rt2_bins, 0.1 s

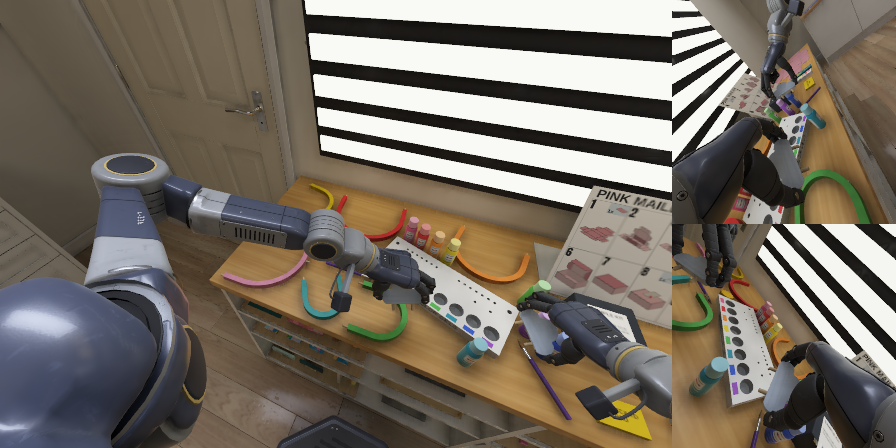R 441 -249 152, 26 6 -96, 83 50 25, 78, tips 15 2 125, 23 95 126, 6 94 125, -10 42 56, -22 42 51. L 409 12 157, 15 -19 -97, -28 93 -23, 77, tips 14 -1 124, 24 -93 126, 6 -94 125, -10 -42 56, -22 -41 51. Base. Camera 106 31 653, 64 28 -72, 40 -92 0

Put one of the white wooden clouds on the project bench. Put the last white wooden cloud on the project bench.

0 122 125 125 138 135 121 88 128 128 128 128 128 128 128 128 128 128 128 128 128 128 128 119 122 125 124 140 135 88 128 128 128 128 128 128 128 128 128 128 128 128 128 128 128 128 128 128
